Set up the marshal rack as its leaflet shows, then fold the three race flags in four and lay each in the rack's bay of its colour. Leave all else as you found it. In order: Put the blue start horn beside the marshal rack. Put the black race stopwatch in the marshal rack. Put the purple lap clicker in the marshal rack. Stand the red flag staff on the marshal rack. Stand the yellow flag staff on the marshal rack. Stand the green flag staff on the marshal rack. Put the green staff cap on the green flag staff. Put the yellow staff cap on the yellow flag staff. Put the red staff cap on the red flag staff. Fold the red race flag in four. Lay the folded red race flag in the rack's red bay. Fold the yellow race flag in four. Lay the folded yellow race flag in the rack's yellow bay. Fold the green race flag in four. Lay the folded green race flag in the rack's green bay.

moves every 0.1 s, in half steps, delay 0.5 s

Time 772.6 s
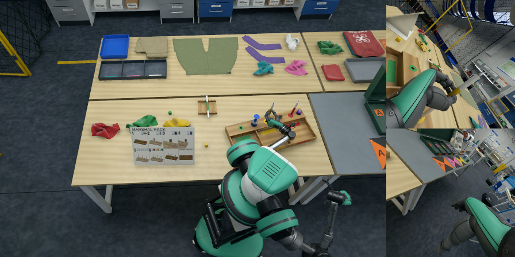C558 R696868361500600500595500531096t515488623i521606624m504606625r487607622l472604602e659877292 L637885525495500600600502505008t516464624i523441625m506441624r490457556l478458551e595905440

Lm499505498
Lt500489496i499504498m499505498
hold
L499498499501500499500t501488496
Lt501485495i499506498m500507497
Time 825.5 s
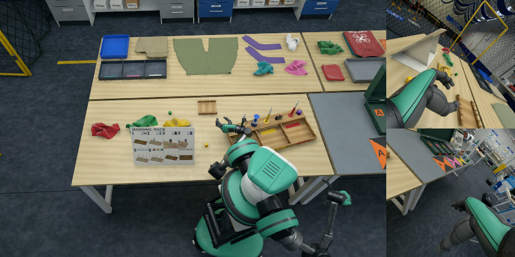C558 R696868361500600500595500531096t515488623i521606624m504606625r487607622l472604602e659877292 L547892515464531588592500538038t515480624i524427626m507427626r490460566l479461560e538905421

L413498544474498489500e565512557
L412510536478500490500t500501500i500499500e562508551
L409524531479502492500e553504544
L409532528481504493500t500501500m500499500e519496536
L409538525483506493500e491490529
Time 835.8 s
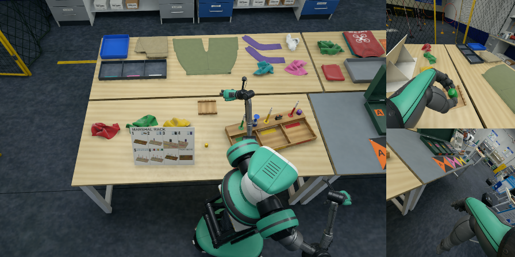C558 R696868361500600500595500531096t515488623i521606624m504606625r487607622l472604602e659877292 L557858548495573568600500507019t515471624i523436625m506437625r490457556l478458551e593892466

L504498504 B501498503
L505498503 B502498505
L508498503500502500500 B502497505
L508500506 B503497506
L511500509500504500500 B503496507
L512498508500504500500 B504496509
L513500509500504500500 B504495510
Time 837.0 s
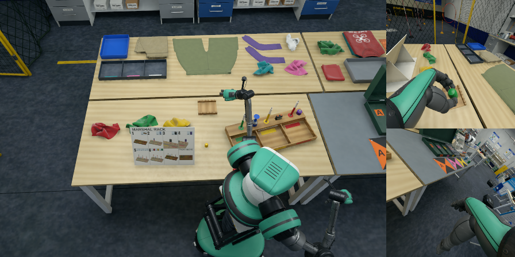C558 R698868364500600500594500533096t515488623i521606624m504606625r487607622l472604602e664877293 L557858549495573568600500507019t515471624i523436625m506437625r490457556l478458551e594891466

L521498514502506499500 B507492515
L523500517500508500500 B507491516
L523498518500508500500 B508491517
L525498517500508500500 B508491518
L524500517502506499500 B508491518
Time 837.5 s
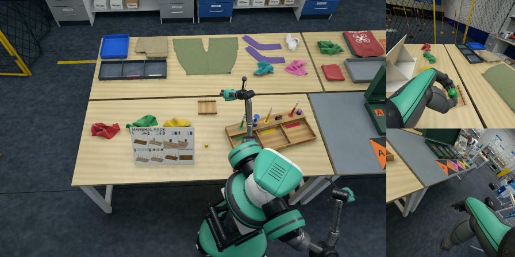C558 R702868366500600500593500537096t515488623i521606624m504606625r487607622l472604602e670877295 L557858548495573568600500507019t515471624i523436625m506437625r490457556l478458551e594890465

L528500519500508500500 B508490520
L528498520500508500500 B509489520
L528498520500508500500 B510489521
L532498520500510500500e500498504 B510489521
L532500522500510500500 B510488522
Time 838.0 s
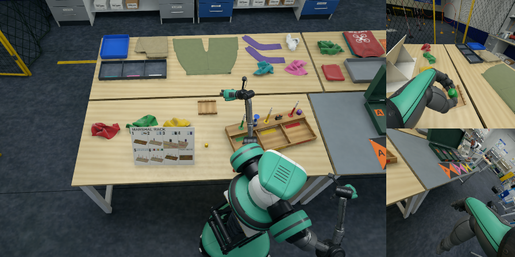C558 R707868371500600500591500542096t515488623i521606624m504606625r487607622l472604602e679877297 L557858548496573568600500506019t515471624i523436625m506437625r490457556l478458551e595889463

L529500522500510500500 B510488523
L531498522502510499500t499491498m500504499 B510488524
L533500523500510500500 B510487524
L534500525500510500500 B511487524
L537498524500510500500 B511487525
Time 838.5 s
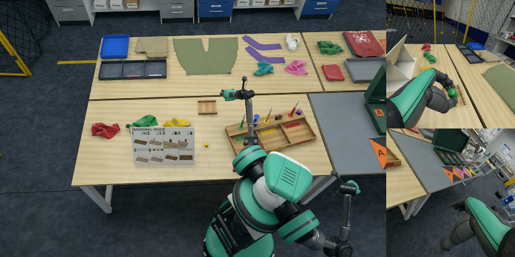C558 R712868376500600500587500549096t515488623i521606624m504606625r487607622l472604602e690877301 L557858548496573568600500506019t515471624i523436625m506437625r490457556l478458551e595888462

L536498525502510499500t501493498i500503499 B511487526
L536502525500510500500 B511486526
L535498524500512500500t501494499i500502500m500504499r500500501 B512486526
L536498524500512500500 B512486526
L538498526502510499500t500492498m500504498 B512486526
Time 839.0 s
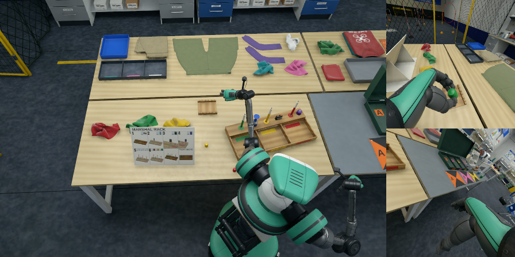C558 R718868383500600500583500556096t515488623i521606624m504606625r487607622l472604602e702877307 L557858548496573568600500506019t514470624i523436625m506436626r490457556l478458551e596886460

L538502526500510500500t500493498e503494503 B512486526
L535500526500512500500t500495499m500503499l500501501 B512486527
L535498524500512500500t500497499i500502499m500502499r500501502l501501502 B512486527
L537498526502512499500 B512486527
L539500526500510500500i500501500r500501502l501501502 B512486527
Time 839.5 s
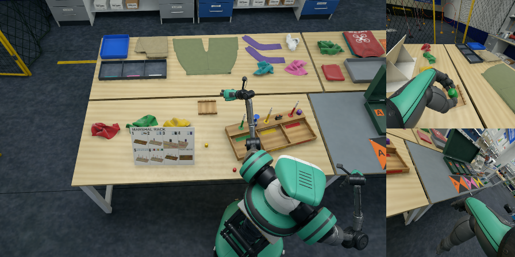C558 R724868392500600500577500563096t515488623i521606624m504606625r487607622l472604602e715877314 L557858548496573568600500506020t514471624i524436625m506436626r490457557l478458551e598884458

L538500527500510500500t501494499i500502500m500503499 B512486528
L535500526500512500500t501490497i499504499m500505498r500499499l500500499 B512486527
L534498525502512500500r500499498 B512486527
L536498525500512500500t501491498 B512486527
L537498525500510500500m500505499r500499498l500499499 B512486527
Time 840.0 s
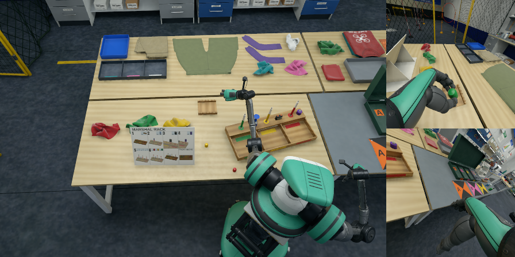C558 R729868401500600500571500570096t515488623i521606624m504606625r487607622l472604602e727877323 L558858548496573568600500506020t514471624i524436625m506436625r490458558l479459553e599882456

L537500526500510500500t501490498i499505499m500506499l500499499 B512486526
L538500527502510500500l500499499 B512486526
L536500526502512500500t501491498m500505498 B512486526
L535500524500510500500t500493498i500503499m500504498 B511487525
L534500523500510500500t500495499m500503499l501500501e502492504 B511487525
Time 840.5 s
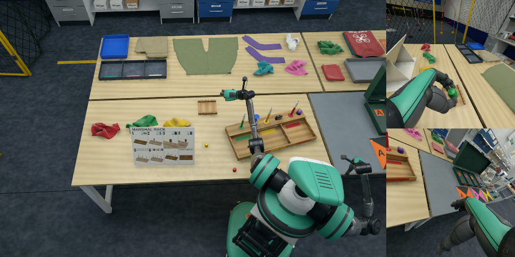C558 R733868411500600500564500577096t515488623i521606624m504606625r487607622l472604602e739877333 L558858548496573568600500506019t514470624i524436625m506436625r490458558l478459552e601880454

L534498523500510500500t500496499i500502499m500502499r500501502l501501502e502494504 B511487525
L529498522500510500500t500497499i500501500r500501503l501501503 B511487524
L533500523500510500500r500501503 B510488523
L533498521500510500500t501496499r500501502l500501502 B510488523
L530500520500510500500t501494499i499502499m500503499 B510488523
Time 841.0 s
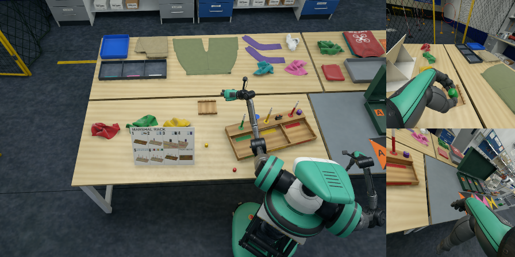C558 R736868420500600500557500582096t515488623i521606624m504606625r487607622l472604602e749877343 L558858549496573568600500506019t515470624i523436625m506437626r490457556l478458551e604878453

L528498520500510500500i499503499 B510489522
L530500521500508500500t500493499r500500499l500500499 B509489521
L527500521500508500500l500499499 B509489520
L527500520502508498500r500499498 B509489519
L527496516502508498500t500494498 B509490519
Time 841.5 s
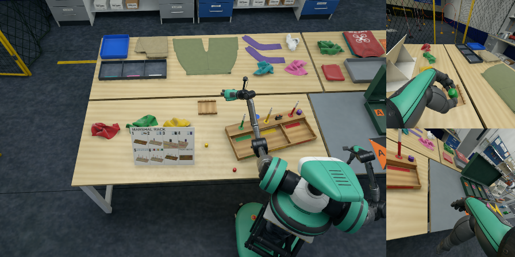C558 R738868429500600500549500587096t515488623i521606624m504606625r487607622l472604602e758877354 L558858548496573568600500506020t514471624i524436625m506436626r490458560l479459554e605876452

L527500518500508500500t500496499i500502500r500499500 B508491518
L523500516500506500500t500497499m500502500r500501501 B507491517
L520500516500506500500m500502499r500501502l501501501 B507491516
L519498512500506500500 B507492516
L521498513500506500500i500501499m500502499r500500502l501501502 B507493515
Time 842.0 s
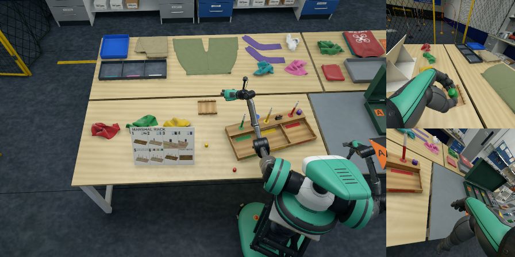C558 R739868437500600500543500590096t515488623i521606624m504606625r487607622l472604602e765877363 L558858549496573568600500506019t515470625i524436625m506436626r490459559l478459554e607874451

L518500515500506500500t501497499 B506493514
L516500513500506500500t501496499 B505493513
L517498509500506500500t501494499i499503500m500503499 B505494512
L515498509t501490497i499505499m500505498r500500498l500499498 B505494510
L512498510500504500500t501489497i499506499m500506498r500500497 B504494509
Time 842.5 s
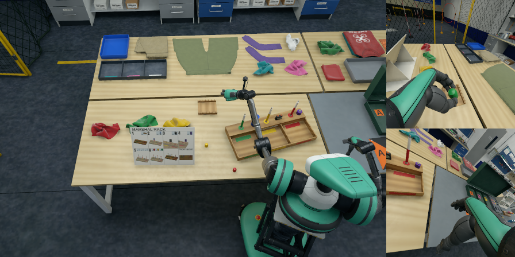C558 R740868444500600500537500593096t515488623i521606624m504606625r487607622l472604602e770877372 L559858548496573568600500506020t515471624i524436626m506436626r490459560l479460555e609872451

L512500510t500490498i499505499l500500498 B504495509
L511498506500504500500t500492499m500505499r500499497l500499498 B503496508
L507500504i499504499m500504499 B503497507
L505502503t500494498i500503499m500503499 B502497505
L503498503t500495498i500502499m500502499r499500500 B502498504
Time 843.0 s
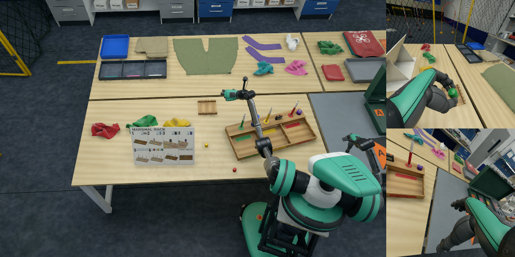C558 R740868449500600500533500594096t515488623i521606624m504606625r487607622l472604602e773877378 L559858548496573568600500506019t515470624i524436625m506437626r490459561l479460556e610871450

L505500503500502500500t500496499i500501499r500500502l500501501 B501498503
L504498501t500497499m500502499r500501503l500501502 B501499503
Lt500496499r500501503l500501503
Lt501494499i499502500m500503499
Lt501492499i499503500r500500499l501500500
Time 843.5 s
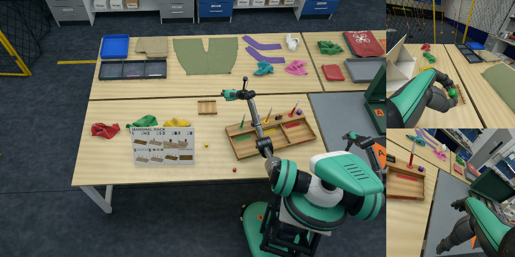C558 R740868452500600500531500595096t515488623i521606624m504606625r487607622l472604602e775877382 L559858548496573568600500506019t515471625i524437625m507437626r490458557l479459552e611871450

L500498500t501491498i499504499m500504498r500499498l500499498
Lr500499497
Lt500494498i500503499m500503499
Lt500496499r500500499
Lr500500501l501501501
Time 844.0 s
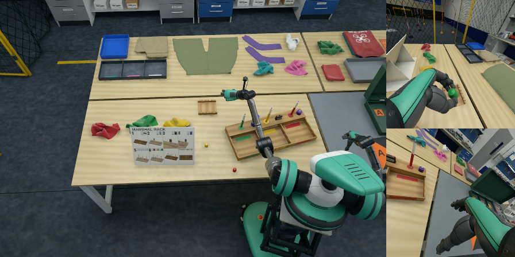C558 R740868453500600500530500595096t515488623i521606624m504606625r487607622l472604602e775877383 L559858548496573568600500506020t515471624i524436625m507437626r490459561l478460555e611871450

Lt500495499
hold
Lr500500501
L503500495
L515500481494506501500
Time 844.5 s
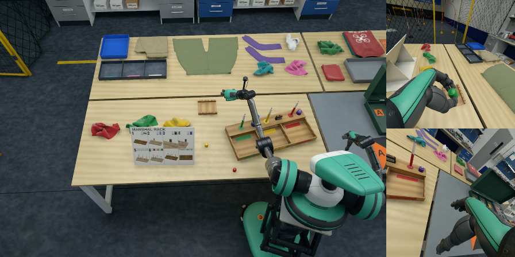C558 R740868453500600500530500595096t515488623i521606624m504606625r487607622l472604602e775877383 L559858548496573568600500506020t515471624i524436625m507437626r490458558l478459553e611870450

L531500462487512501500i499502500
L547498445481516502500
L556500435477518503500t501495499m500502499
L558500431472520504500t501496499l500500501
L558498433472522504500i500502499r500501501
L560498434472522504500t500497499r500501502
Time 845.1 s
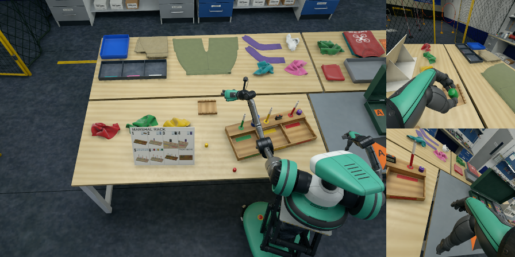C558 R740868453500600500530500595096t515488623i521606624m504606625r487607622l472604602e775877383 L560858547497574567600500505020t515471624i524436625m507437626r490458560l479460554e612872449

L560498432473522502500l500500501
L561498430473520502500t500495499
L556498435475520503500t500491498i499503499m499503499r500499499l500500499e504512491
L542508452481516502500t501490498i499504499m499504499r500500497l500499498
L523518470487512501500
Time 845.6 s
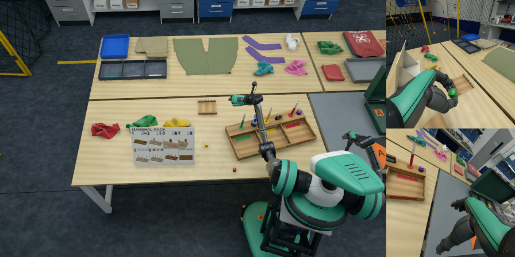C558 R740868453500600500530500595096t515488623i521606624m504606625r487607622l472604602e775877383 L573859531504586552599503489020t515471624i524436626m507437625r490458560l479460555e617879446

L511526486r500499497l501499498
L505528495496506499500t500492498r500499498l500499498
L500524498t500493498
L500518498t500494499i500503499m500503499
L500510500500502500500t500495499l501501500
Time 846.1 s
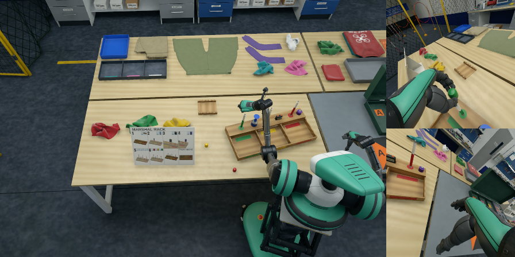C558 R740868452500600500530500595096t515488623i521606624m504606625r487607622l472604602e775877383 L587859514508594533596502472019t515470624i523436625m506437625r490459560l478460555e620883442

L500504500r500500501l501501501
Lt500495499
Lm500502500r500500502l500501502
Lt500496499i499502500
L500502502r500500502
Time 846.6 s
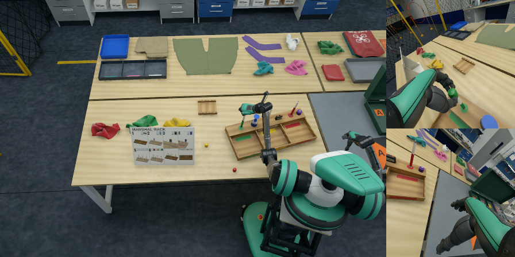C558 R740868453500600500530500595096t515488623i521606624m504606625r487607622l472604602e775877383 L588865512509595529595500468019t515470624i524436625m506437626r490458557l478458552e621887439

L499506504497500503500l500500501
L499508504t500497499i500502499r500501502l500500502
L500508502i500501500
L500506500t500498500m500501499r500501502
L500506498i500501500l501500501
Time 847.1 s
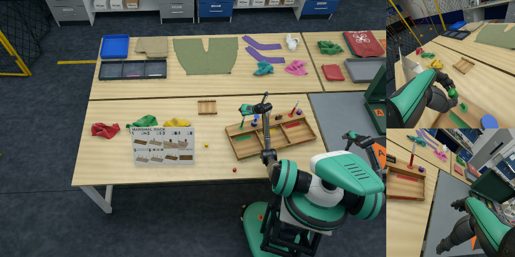C558 R740868453500600500530500595096t515488623i521606624m504606625r487607622l472604602e775877383 L588866512510595529594501467020t515471625i524436625m506437626r490458559l479460554e621887439

L500508498t500497499m500502499
L500510498
L500508500t500497499
L500508502
L500510502t501494499i500503499m500503499
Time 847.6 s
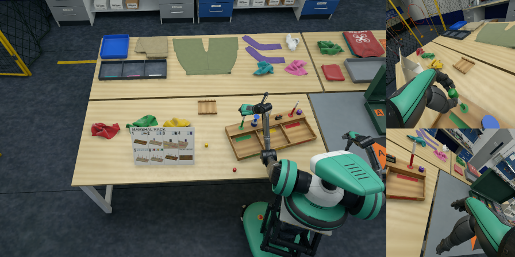C558 R740868453500600500530500595096t515488623i521606624m504606625r487607622l472604602e775877383 L588868513508596528594502467020t515471624i524436626m506437626r490459562l478460556e620888438

L498510500t501493499r500499498l500500499
L498508498l500500498
Lr500500497
Lt500495499r499500498
Lt500496499i499502499m500502499r499500499
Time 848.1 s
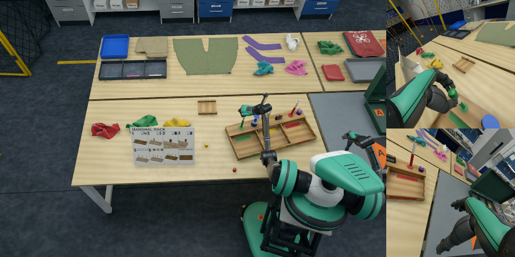C558 R740868453500600500530500595096t515488623i521606624m504606625r487607622l472604602e775877383 L588870513508596528594502467020t515471624i524436626m506437626r490459563l479460557e621889437

Lt500497499r500500501
Lt500498499i499501500r500500502l500500501
L500502500t500496499
L500504502t500492498i500503499m500503499
L500506502t500491498i500504499m500504499r500499498l500499498
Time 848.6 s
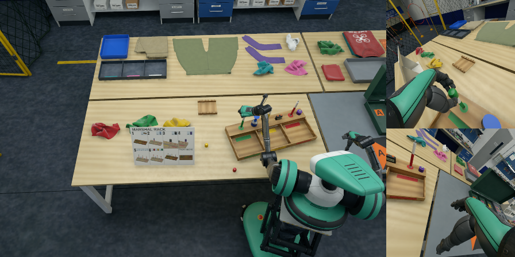C558 R740868452500600500530500595096t515488623i521606624m504606625r487607622l472604602e775877383 L588872513508596528594502467019t515471624i524436625m506437626r490459560l479460555e621890436

L500508500
L500508500i499504499r500499497
L500508500r500499497l500499498
hold
Lt500493498
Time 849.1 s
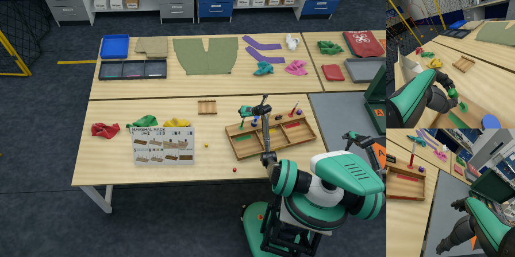C558 R740868452500600500530500595096t515488623i521606624m504606625r487607622l472604602e775877383 L588872513508596528594502467020t515471624i523436625m506437625r490459562l478460556e621890436

Lm500503499
Lt501494499
Lt501493499
L500502502
L500498502
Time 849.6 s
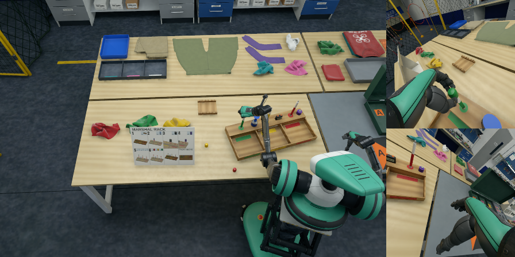C558 R740868452500600500530500595096t515488623i521606624m504606625r487607622l472604602e775877383 L588873513508596528594502467018t514470624i523436625m506438625r490458558l478458552e621891435

L500496502t500494498i500503499m500502499
L500494500t500495499r500500501l501501501
L500492500t500496499i500502500
L500490498r500501502l501501502
Lt500494499i499503500
Lt500495499i499503499
Lm500501500
Lt501497499i500502499r500500501
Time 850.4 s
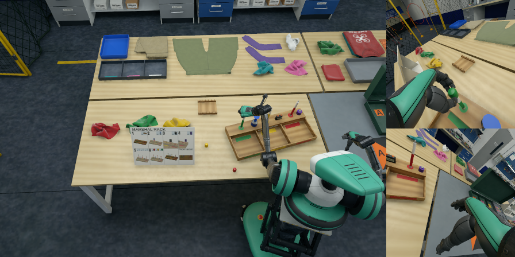C558 R740868453500600500530500595096t515488623i521606624m504606625r487607622l472604602e775877383 L588873513508596528594501467019t515470624i524436625m506437625r490457557l478458552e621890436

Lr500500502l500501501
Lt501498500i500501500r500501502l500501502
L498502498t500497499i500502499
L498506498t500495499i499503499m500502499
L498508498
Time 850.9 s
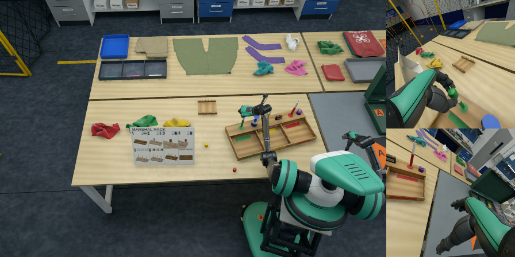C558 R740868453500600500530500595096t515488623i521606624m504606625r487607622l472604602e775877383 L588871513508596528594502467019t514470624i523436625m506437625r490458559l479459554e621890436

L500508498t500497500i500502500m500501500
Lt500499500i500501500
L500502500t500501500i500499500m500499500
Lt500502500i500498500m500498500
Lt500502500i500497500m500497500
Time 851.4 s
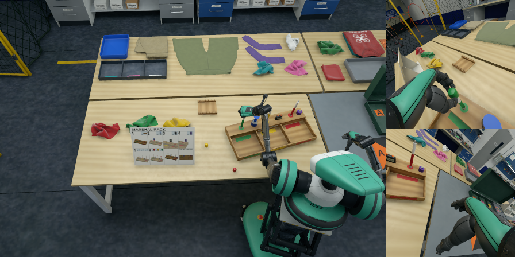C558 R740868453500600500530500595096t515488623i521606624m504606625r487607622l472604602e775877383 L588872513508596528594502467019t515471624i524436625m506437626r490459562l479460556e621890436

Lt500503500i500497500m500497500
Lt500506500i500494500m500492500r500500501l500500501
Lt501509500i500492500m500490500r500500502l500500502
hold
Lr500500502l500500502
